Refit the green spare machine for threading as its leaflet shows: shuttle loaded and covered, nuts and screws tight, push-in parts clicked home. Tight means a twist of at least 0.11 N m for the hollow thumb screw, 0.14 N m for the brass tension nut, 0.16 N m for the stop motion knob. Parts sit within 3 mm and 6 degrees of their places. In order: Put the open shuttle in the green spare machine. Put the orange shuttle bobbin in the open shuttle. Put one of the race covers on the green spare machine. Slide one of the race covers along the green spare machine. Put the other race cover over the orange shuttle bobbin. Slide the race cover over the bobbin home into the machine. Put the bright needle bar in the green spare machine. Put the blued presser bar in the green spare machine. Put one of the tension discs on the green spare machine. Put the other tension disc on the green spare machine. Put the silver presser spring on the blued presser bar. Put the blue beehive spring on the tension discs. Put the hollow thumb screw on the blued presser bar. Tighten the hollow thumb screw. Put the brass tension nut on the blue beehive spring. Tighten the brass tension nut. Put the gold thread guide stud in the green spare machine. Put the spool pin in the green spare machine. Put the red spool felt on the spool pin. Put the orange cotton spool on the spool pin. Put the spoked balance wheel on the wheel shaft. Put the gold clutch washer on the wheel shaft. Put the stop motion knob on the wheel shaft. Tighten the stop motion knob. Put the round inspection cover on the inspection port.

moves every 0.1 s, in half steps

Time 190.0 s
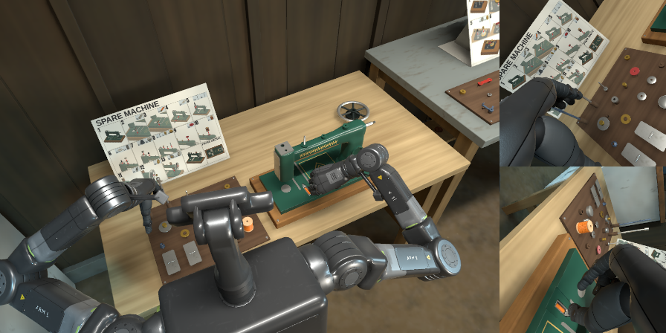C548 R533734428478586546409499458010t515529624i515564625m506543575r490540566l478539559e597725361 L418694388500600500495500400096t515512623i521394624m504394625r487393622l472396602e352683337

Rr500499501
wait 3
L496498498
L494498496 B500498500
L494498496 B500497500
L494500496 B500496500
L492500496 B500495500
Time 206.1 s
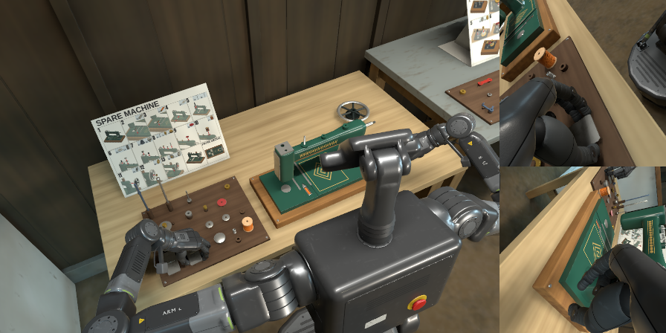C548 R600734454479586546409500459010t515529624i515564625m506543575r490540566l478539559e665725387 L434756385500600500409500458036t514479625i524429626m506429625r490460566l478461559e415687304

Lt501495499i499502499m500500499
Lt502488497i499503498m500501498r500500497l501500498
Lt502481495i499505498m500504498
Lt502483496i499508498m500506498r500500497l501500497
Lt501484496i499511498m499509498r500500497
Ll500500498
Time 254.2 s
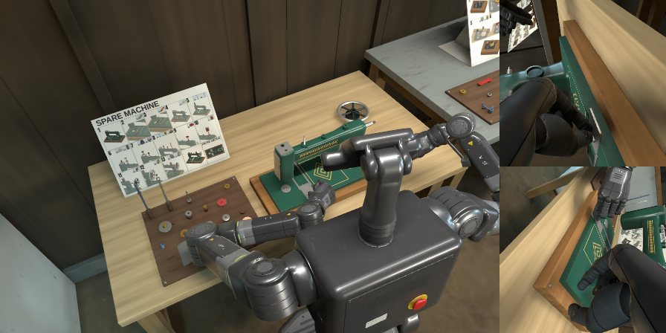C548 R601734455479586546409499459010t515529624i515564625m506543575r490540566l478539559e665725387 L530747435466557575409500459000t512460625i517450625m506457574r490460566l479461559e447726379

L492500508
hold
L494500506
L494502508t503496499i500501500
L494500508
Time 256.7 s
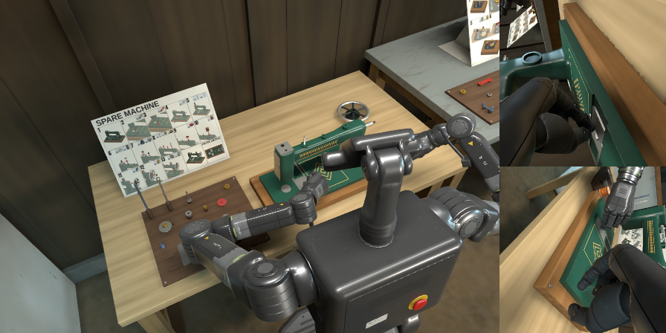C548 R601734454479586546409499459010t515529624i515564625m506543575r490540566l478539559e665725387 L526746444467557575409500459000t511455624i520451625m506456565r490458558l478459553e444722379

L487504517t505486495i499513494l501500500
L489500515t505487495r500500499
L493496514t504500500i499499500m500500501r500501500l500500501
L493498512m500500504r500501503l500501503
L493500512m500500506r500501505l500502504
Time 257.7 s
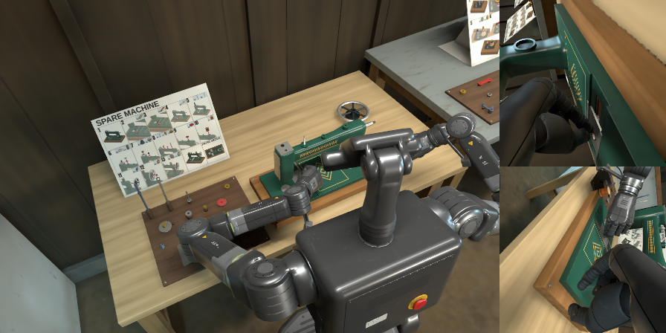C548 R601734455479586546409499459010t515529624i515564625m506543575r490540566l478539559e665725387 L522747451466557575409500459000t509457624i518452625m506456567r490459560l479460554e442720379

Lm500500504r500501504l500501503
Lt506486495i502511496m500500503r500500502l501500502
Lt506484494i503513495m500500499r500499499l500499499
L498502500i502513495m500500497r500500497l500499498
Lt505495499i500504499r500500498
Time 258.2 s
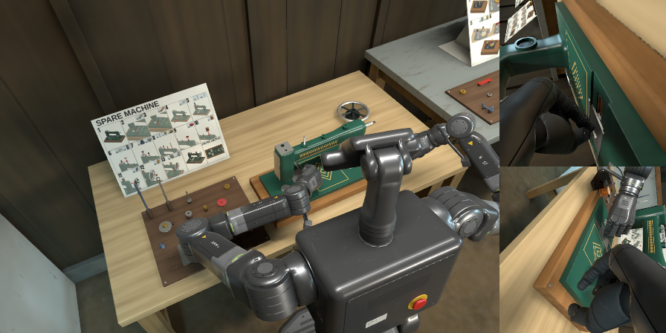C548 R601734455479586546409499459010t515529624i515564625m506543575r490540566l478539559e665725387 L522746452466557575409500459000t510456624i518451625m506456568r490459561l478460555e442720379

Lm500500501r499500500
Lt505500500i499499500m500500503r500500503l501501502
Lm500500504r500501504l501501503
Lt505498500m500500504r500501504l500501503
Ll500500502
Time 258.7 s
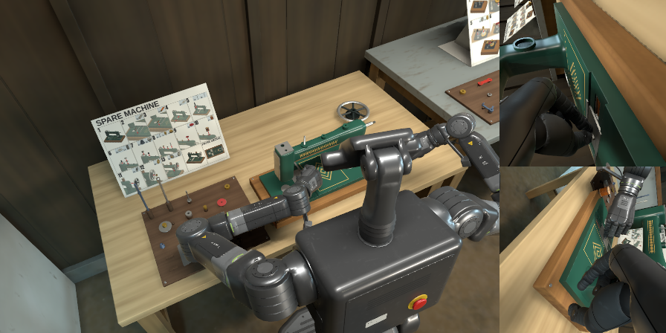C548 R601734455479586546409499459010t515529624i515564625m506543575r490540566l478539559e665725387 L522747452466557575409500459000t511460625i517451625m506456573r490460565l479461558e442720379

Lm500500502l500500502
Lr500500501
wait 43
L498500502
L496500504
L494502506
L494502506
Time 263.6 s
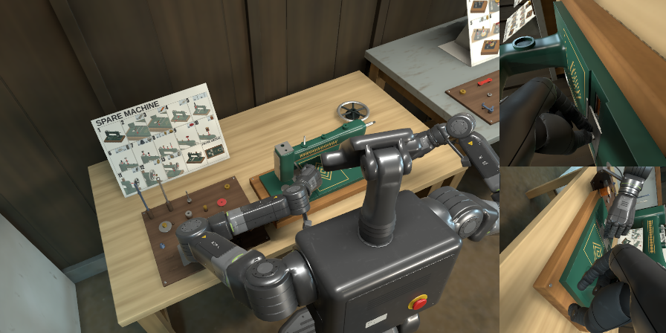C548 R601734455479586546409499459010t515529624i515564625m506543575r490540566l478539559e665725387 L522747452466557575409500459000t511460625i517451625m506456574r490460566l479461560e442720379

L494500506
L494500506
L494500506
L496502506
L494502506
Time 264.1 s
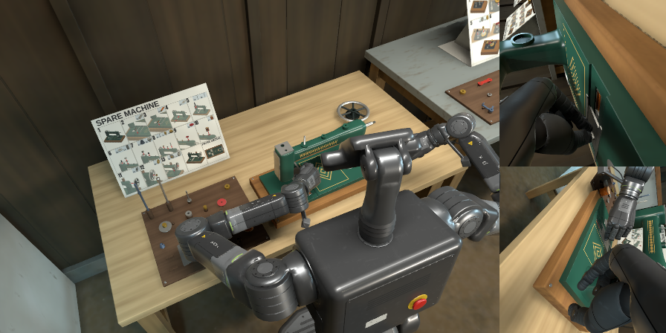C548 R601734455479586546409499459010t515529624i515564625m506543575r490540566l478539559e665725387 L521747454466557575409500459000t511460625i517450625m506456574r490460566l479461560e442720379

L494500506
hold
Li500499500
hold
hold
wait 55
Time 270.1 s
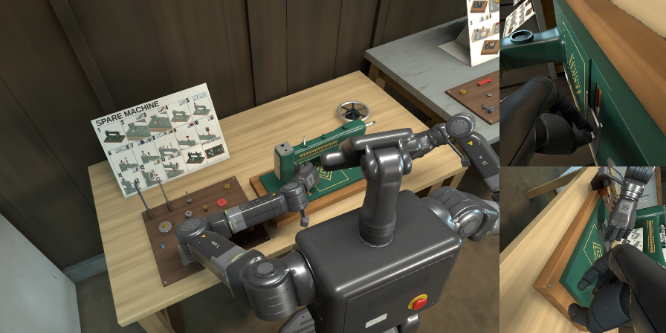C548 R601734455479586546409499459010t515529624i515564625m506543575r490540566l478539559e665725387 L520747455466557575409500458000t511460625i517451625m506456574r490460566l479461560e442719380

L500492496
L503486490498500498500
L512482471492500494500
L523484449484500493500
L527482438479500491500
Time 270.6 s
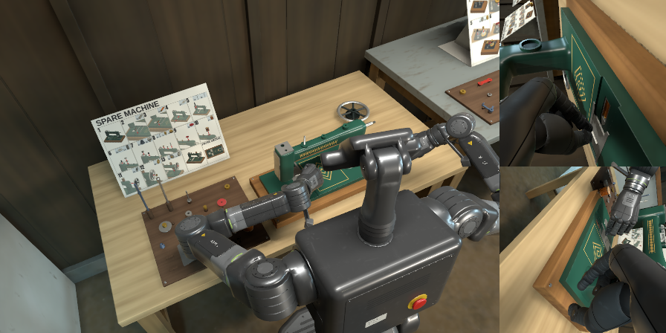C548 R601734455479586546409499459010t515529624i515564625m506543575r490540566l478539559e665725387 L523744448468564570409500459000t511460625i517451625m506456574r490460566l479461560e442719380

L525482439477498489500
L507484448473498487500
L492488456471500488500
L482486461471500488500
L482486459471500486500e473474489
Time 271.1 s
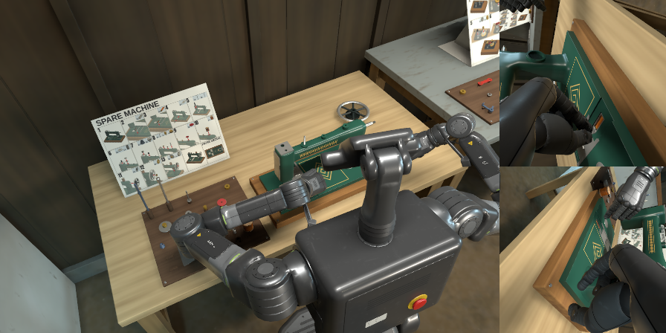C548 R601734455479586546409499459010t515529624i515564625m506543575r490540566l478539559e665725387 L524742436475580554409500458000t511460625i517451625m506456574r490460566l479461560e440716380

L482486459469500486500e471472486
L478486461469500488500
L462484464473500487500
L444486469477500489500
L432486472477500489500
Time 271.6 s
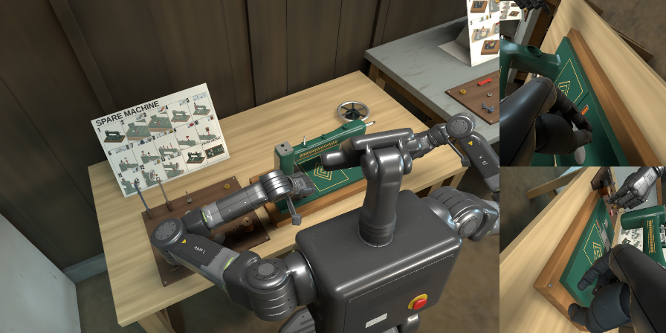C548 R601734455479586546409499459010t515529624i515564625m506543575r490540566l478539559e665725387 L517739426485593533409500458000t511460625i517451625m506456574r490460566l479461560e430709372

L432484472477500489500
L434484472477500489500
L432484472477500491500
L420488468479500491500
L408490463484500493500
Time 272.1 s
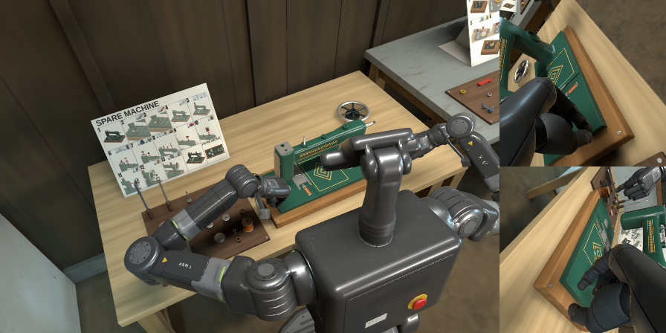C548 R601734455478586546409499459010t515529624i515564625m506543575r490540566l478539559e665725387 L496736416494599513409500458000t511460625i517451625m506456574r490460566l479461560e419703355

L400492459484500493500
L400492459484500493500
L400494461484500493500
L402494463486500495500
L404502463
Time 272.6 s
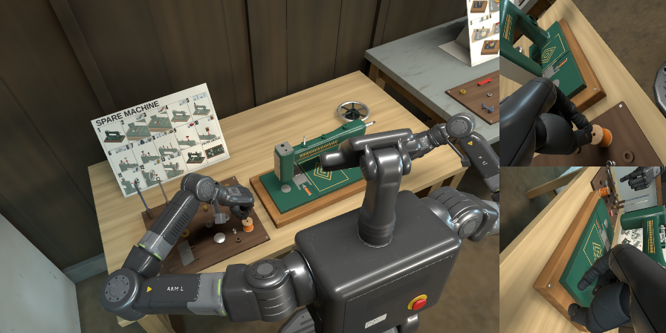C548 R600734455479586546409499459010t515529624i515564625m506543575r490540566l478539559e665725387 L471734406500600501409500458000t511460625i517451625m506456574r490460566l479461560e412697332

L408510465
L408516465498500500500
L408518465
L408520463
L410520463
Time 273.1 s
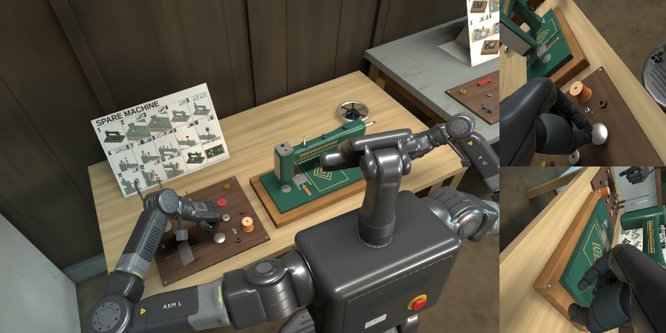C548 R600734454479586546409499459010t515529624i515564625m506543575r490540566l478539559e665725387 L447739396501600500409500458000t511460625i517451625m506456574r490460566l479461560e413691314

L408518463
L412518467
L437524477
L463532490
L482534497
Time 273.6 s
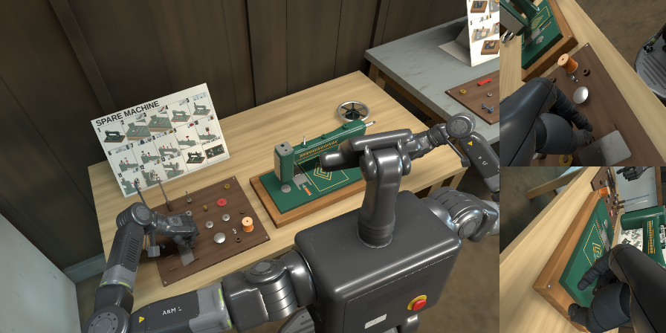C548 R600734454479586546409500459010t515529624i515564625m506543575r490540566l478539559e665725387 L431745390501600500409500458000t511460625i517450625m506456574r490460566l479461560e414688307

L486532497
L492520496
hold
hold
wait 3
L500498502
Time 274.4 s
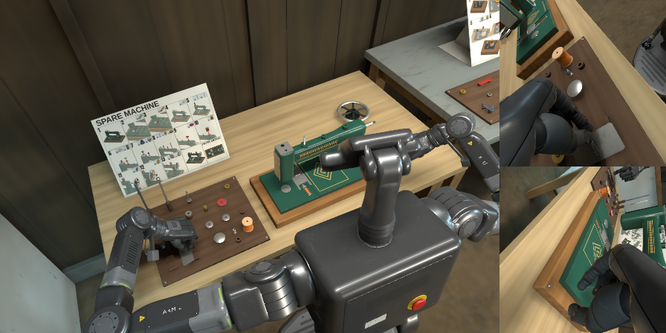C548 R600734454479586546409500459010t515529624i515564625m506543575r490540566l478539559e665725387 L430749390500600500409500458000t511460625i517450625m506456574r490460566l479461560e414689307

L502498504
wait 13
Lt504496499i500501500
hold
Lt505490497i501507498r500500499l500500499
Lt505484495i502514495m500500497r500500497l500500497
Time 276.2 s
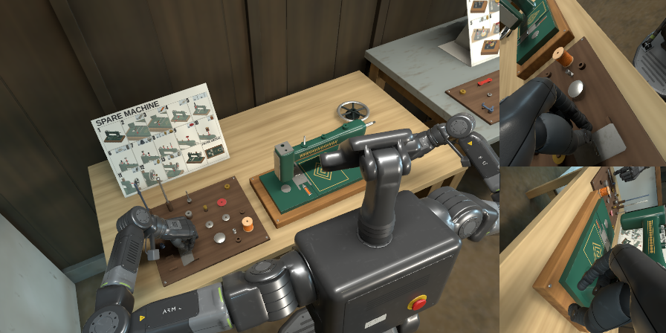C548 R600734454479586546409500459010t515529624i515564625m506543575r490540566l478539559e665725387 L430749390500600500409500458000t511459625i517449625m506456574r490460566l479461559e414689308

Lt505484494i502514494
Lt505485495i502513495m500500497r500500497l501500497
Lt506487496i502511496m500500497r500500497l501499498
Lt506486495i502512495m500500497l501499498
Lt506499500i500499500r500499499l500499499
L500500498m500500501r500499501l500500501
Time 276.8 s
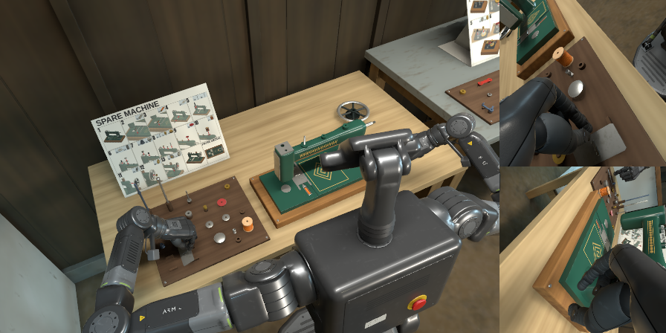C548 R600734454479586546409500459010t515529624i515564625m506543575r490540566l478539559e665725387 L430749390500600500409500458000t510458624i517450625m506456568r490460561l479460555e414689308

L500510494t506485495i502514495m500500501
L499518490t506480493i504518493m500500498r500499498l500500499
L500516492i503518493l500500498
L500508498t505499500i500498501m500500498
L502506502m500500503r500501502l500501502
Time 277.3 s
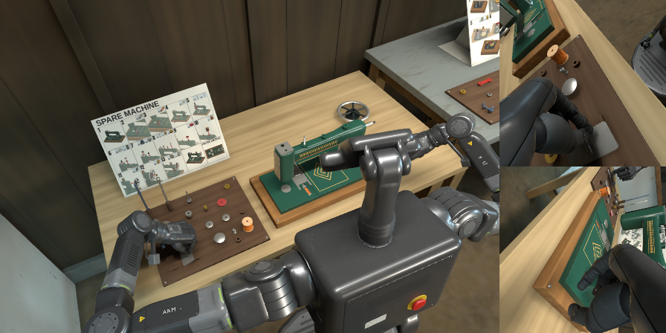C548 R600734454479586546409500459010t515529624i515564625m506543575r490540566l478539559e665725387 L430752389500600500409500458000t510458624i518452624m506456567r490459559l479460554e414689307

L502506502m500500505r500501504l500501504
L500504500t505496499i500501500m500500505r500501505
Lt505489497i501508497m500500502r500500502l500500501
Lt505486496i502512496m500500498r500499499l501499498
Lt505483494i502515494m500500497r500500497
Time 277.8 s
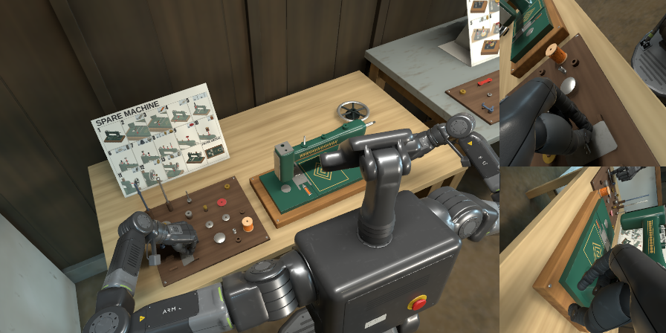C548 R600734454479586546409500459010t515529624i515564625m506543575r490540566l478539559e665725387 L430753389500600500409500458000t511458624i517450625m506456571r490459563l479460557e414689307

Lt505486495i502513495m500500497r500500497l501499498
Lt504499500i498498501m500500499r500500499l500500499
Lm500500502r500500502l500501502
L500500502m500500504r500500503l500501503
L500502502t505484494i502516494m500500501r499500500l500500501
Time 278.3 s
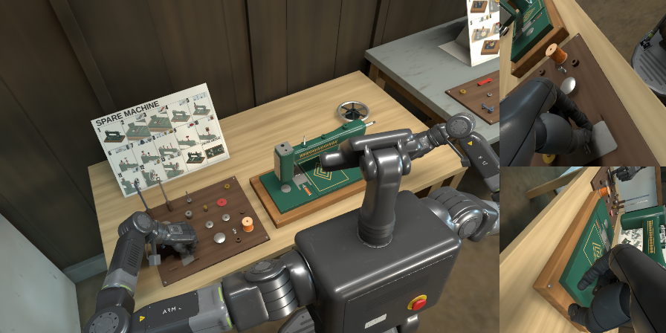C548 R600734454479586546409500459010t515529624i515564625m506543575r490540566l478539559e665725387 L430753389500600500409500458000t511458625i517448626m506456571r490459563l479461557e414689307

Lt505482493i502518493m500500497r500500497l500500498
L500502500t505483494i503516494m500500497r500500497
Lt505498500i500501500m500500497r500500497l500499498
L500502500t505500501i498498501m500500501r500499501l500500501
Lt506499500m500500503r500500503l500500502
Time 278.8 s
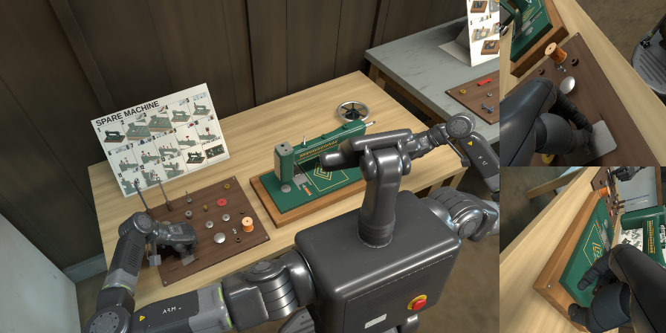C548 R600734454479586546409500459010t515529624i515564625m506543575r490540566l478539559e665725387 L430754389500600500409500458000t510459625i517450625m506456568r490459560l478460555e414689307

L502502500t505491497i501506498m500500504r500500504l501501503
L504502502t505484494i502514494m500499500r499500500l501500500
L506502504t505482493i503517493m500500497r500500497l501499498
L506500504t506484494i503515494l500500498
L506500504t507483494i503515494m500500497r500500497l500500498
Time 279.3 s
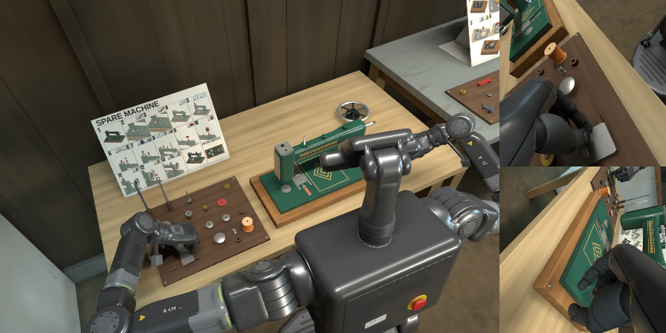C548 R600734454479586546409500459010t515529624i515564625m506543575r490540566l478539559e665725387 L431754389500600499409500458000t510457624i517451625m506456568r490459561l479460555e414690308

L506500504t507485495i503513495m500500497r500499497l500500498
L506500502t506499500i500499500m500500499r500499499l500499499
L506500502t505500501i498497501m500500503r500500503l500500502
L506500502m500500505r500501505l500501504
L506502504t505501501m500500505r500501505l501501504
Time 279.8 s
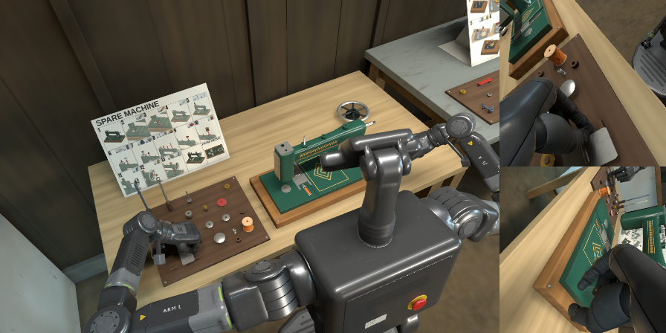C548 R600734454479586546409500459010t515529624i515564625m506543575r490540566l478539559e665725387 L432754390500600499409500458000t509457624i518451625m506456569r490459562l478460556e414690308

L506502504t506498500i499500500m500500504l501501503
L506502504t506496499i500502499
Li500503499m500500501
Lt508487496i502510496m500500499r500500499l500499499
Lt508484494i502513494m500500497r500500497l500500497
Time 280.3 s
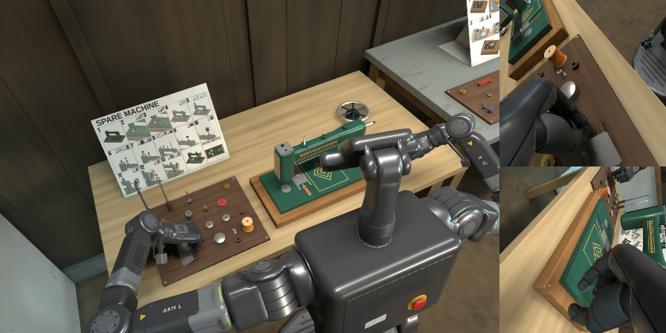C548 R600734454479586546409500459010t515529624i515564625m506543575r490540566l478539559e665725387 L433754390500600499409500458000t508456624i517451625m506456573r490460565l479461559e414691308

L500498502t508487496i502510496m500500497
Lt507488496i500510496m500500497r500500497l500500498
Lt506489496i498509496m500500497r500500497l501499498
Lt505506503i496494502m500500497r500499498l500499498
Lt505506502m500501500r500499501l500499500
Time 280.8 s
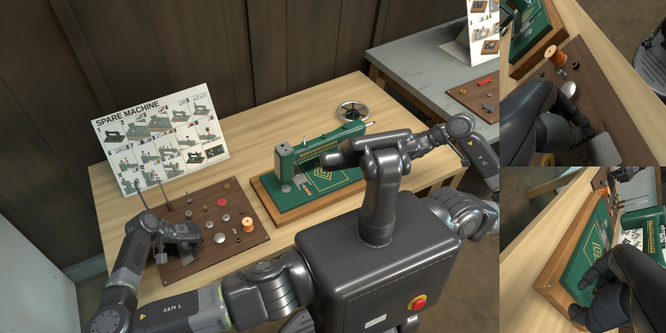C548 R600734454479586546409500459010t515529624i515564625m506543575r490540566l478539559e665725387 L433754390500600500409500458000t508452622i519456623m506456568r490460560l479460554e414691308

Lm500501503r500500503l500500503
Lm500500504r500500504l500501504
Lm500500504r500500504
Ll500500502
Lm500500502
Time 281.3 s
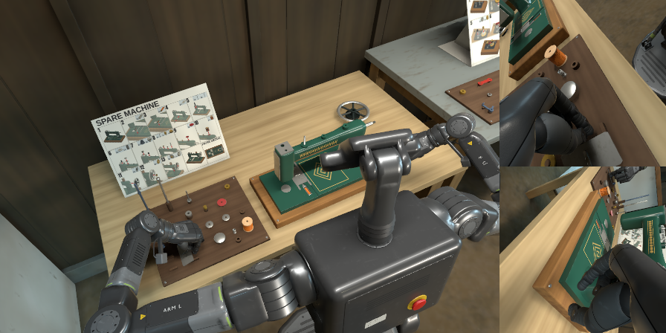C548 R600734454479586546409500459010t515529624i515564625m506543575r490540566l478539559e665725387 L433754391500600500409500458000t508454622i518454624m506457573r491459565l479461559e414691308

Ll500500501
Lr500501501
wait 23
L500488500
L496480500
L476484497
L454494495
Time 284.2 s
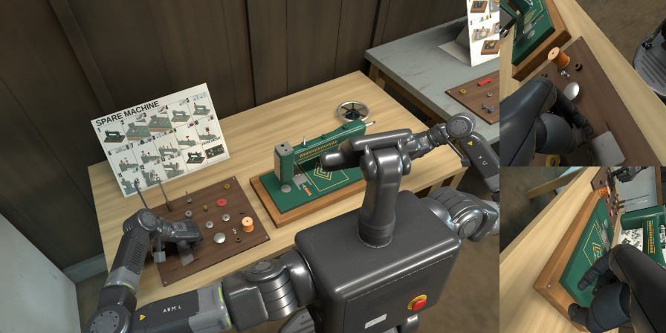C548 R600734454479586546409499459010t515529624i515564625m506543575r490540566l478539559e665725387 L432752390500600500409500458000t508454622i518454624m506456574r491460566l478461559e414690308

L440500493
L442502495
L464506498
L488508501
hold
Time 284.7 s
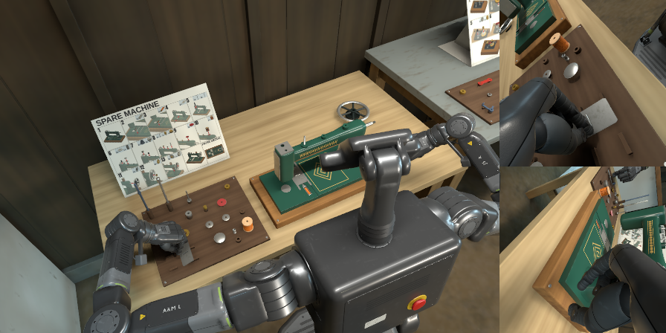C548 R600734454479586546409500459010t515529624i515564625m506543575r490540566l478539559e665725387 L421753389501600500409500458000t508454622i518454624m506456574r491460566l478461559e414691309

hold
hold
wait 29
L500502500
L500506500
L498508500
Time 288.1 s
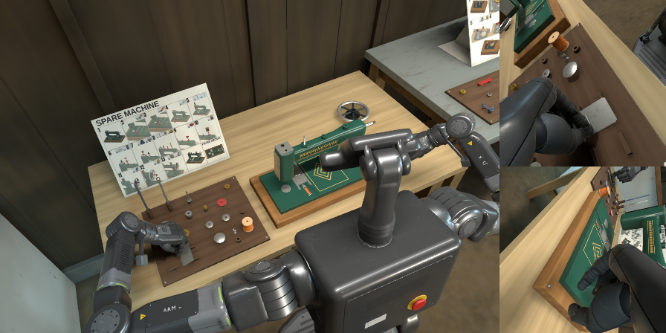C548 R600734454479586546409500459010t515529624i515564625m506543575r490540566l478539559e665725387 L421754389500600500409500458000t508454622i518454624m506456574r491460566l478461559e413691309

L498508500
L500508500
L500508498
L500506500
L502502500
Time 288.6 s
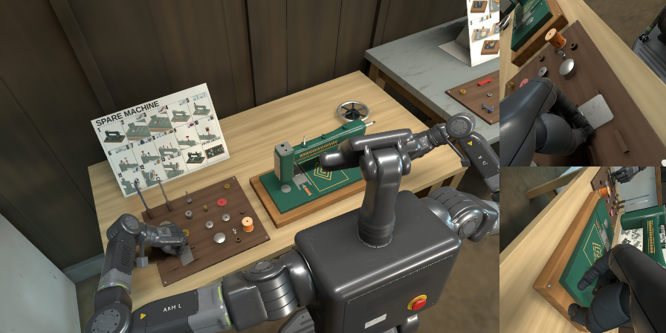C548 R600734454479586546409500459010t515529624i515564625m506543575r490540566l478539559e665725387 L421756389500600500409500458000t508454622i518454624m506456574r491460566l478461559e414692309

L504500502
L504500502
L506500502
L506498502
L504498502
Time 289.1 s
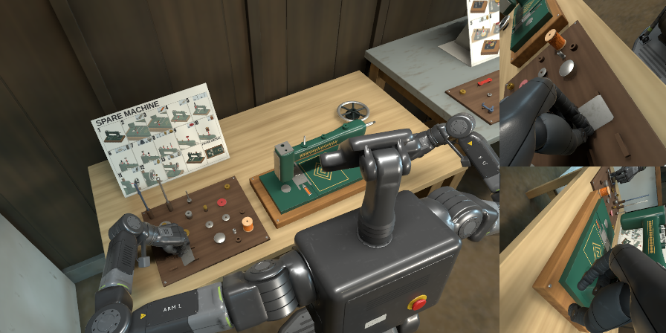C548 R600734454479586546409500459010t515529624i515564625m506543575r490540566l478539559e665725387 L422756389500600500409500458000t508454623i518455624m506456574r491460566l478461559e413692309

L504498502
L504500502
L504500502
L506500502
L506500502
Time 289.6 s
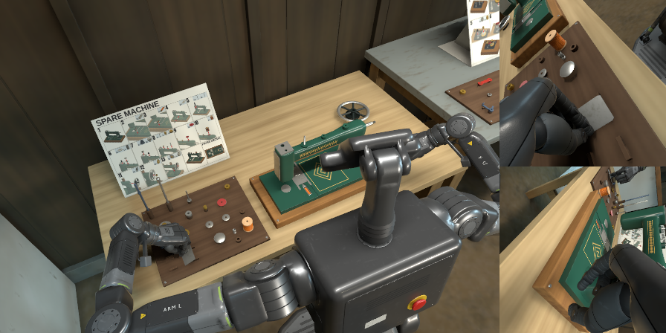C548 R600734454479586546409500459010t515529624i515564625m506543575r490540566l478539559e665725387 L423756390500600500409500458000t508454623i518455624m506456574r491460566l478461559e414692309

L506498502
L504496502
L502496502
L502494502t505501501
L502494502
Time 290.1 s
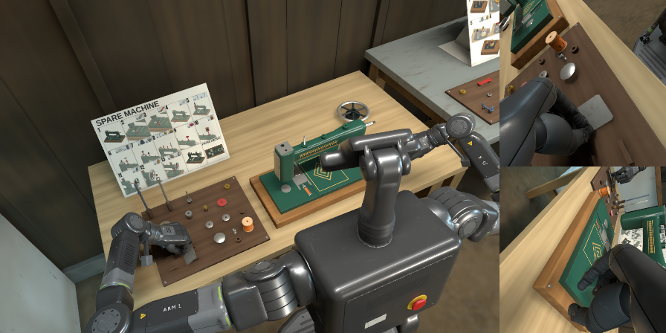C548 R600734454479586546409500459010t515529624i515564625m506543575r490540566l478539559e665725387 L424756390500600500409500458000t510456623i517454624m506456574r491460566l478461559e413692309

L502492502
L502492502
L504494502
L504494502
L506492502
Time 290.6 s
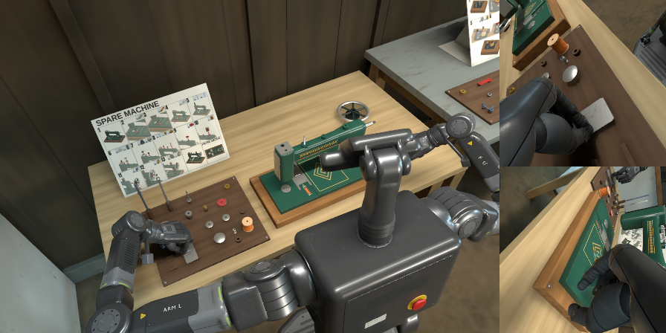C548 R600734454479586546409500459010t515529624i515564625m506543575r490540566l478539559e665725387 L424754390500600499409500458000t510455623i517453624m506456574r491460566l478461559e413691309

L506490504
L508488504
L508488504
L506488504
L504490504
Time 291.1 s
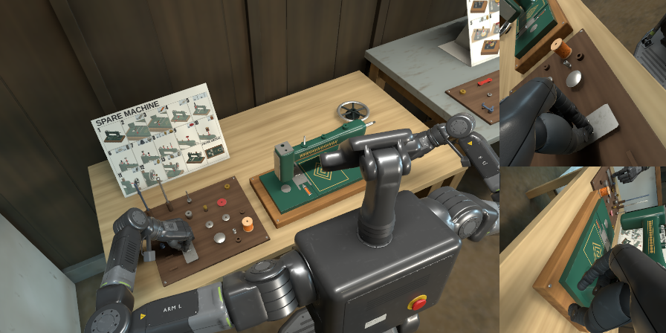C548 R600734454479586546409500459010t515529624i515564625m506543575r490540566l478539559e665725387 L426752391500600500409500458000t510455623i517453624m506456574r491460566l478461559e413691309

L506490502
L506490502
L506488502
L506490504
hold
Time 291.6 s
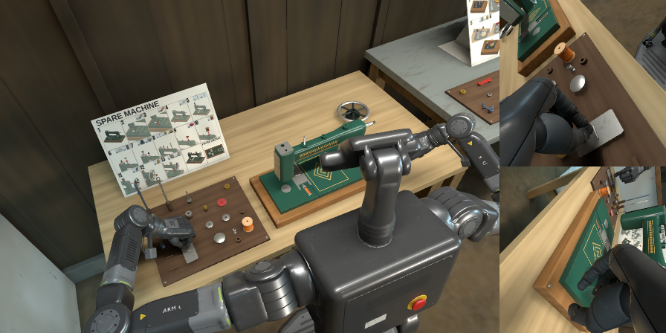C548 R600734454479586546409500459010t515529624i515564625m506543575r490540566l478539559e665725387 L428749392500600500409500458000t510455623i517453624m506456574r491460566l478461559e413691309

hold
L500498500
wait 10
Lt505504502i499492503
Lt503518504i498479505
Lt504533504i496459504
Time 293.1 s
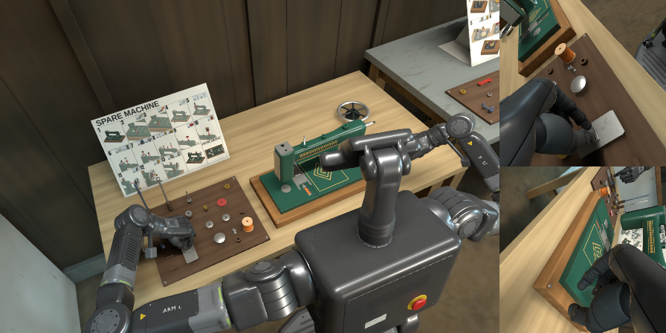C548 R600734454479586546409500459010t515529624i515564625m506543575r490540566l478539559e665725387 L428749392500600500409500458002t513465626i516440627m506456574r491460566l478461559e413691309

Lt503541501i498453499
Lt502539497i500467497
Lt501528495i501483497
Li501491497
Lt500506498
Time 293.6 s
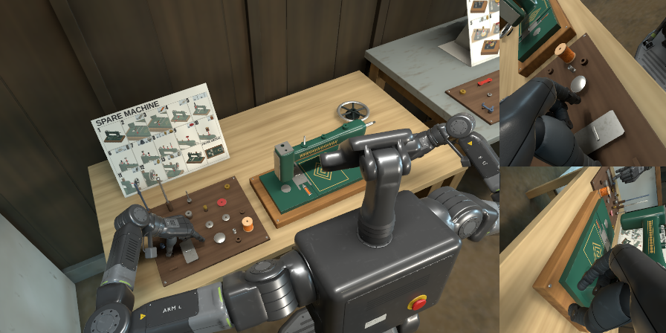C548 R600734454479586546409500459010t515529624i515564625m506543575r490540566l478539559e665725387 L428749392500600500409500458068t515511623i515399625m506456574r491460566l478461559e413691309

hold
L500500500t500497501i500502500
L500504500t500491501i499508500
L500510500502500498500t500486501i499510500
L500512502t500487499i500507499
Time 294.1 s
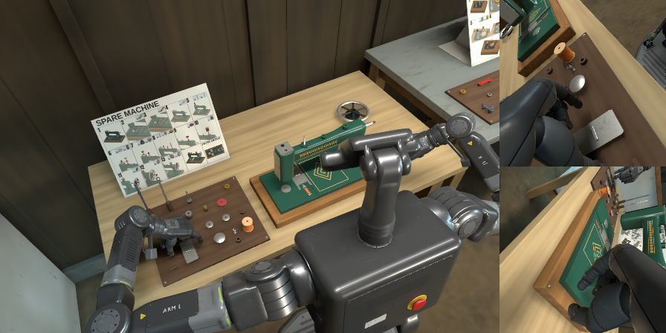C548 R600734454479586546409500459010t515529624i515564625m506543575r490540566l478539559e665725387 L428751392501600500409501458053t515501624i515409626m506456574r491460566l478461559e413691309

L498512502502498498500t500489494i500508491
L500512502t500489487i501510484
L500512500500500498500t501489484i501510483
L500510500500500498500t500496491i500502492
L500510500502500498500t500498496i500500499
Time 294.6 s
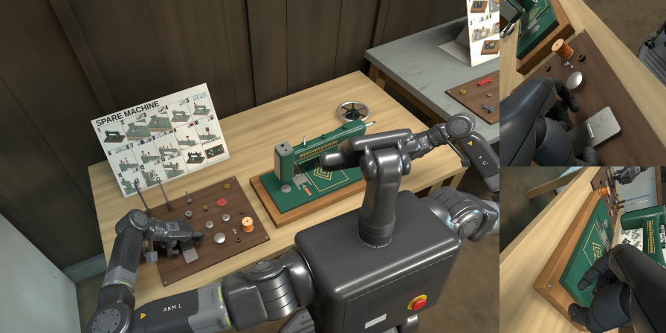C548 R600734454479586546409500459010t515529624i515564625m506543575r490540566l478539559e665725387 L428753392502600501410502457032t516486609i516421609m506456574r491460566l478461559e413692310

Lt500496499i500502501m500500499r500500499
L500502500t500498498i500502498m500500501r499500500
Lt500498500i501503499m500500499
Lt500496500i501505498m500500497r500499498l501500498
Lt500501500i500499500m500500501r500499500l501500500
Lt501501498i500498499m500500501l500500501
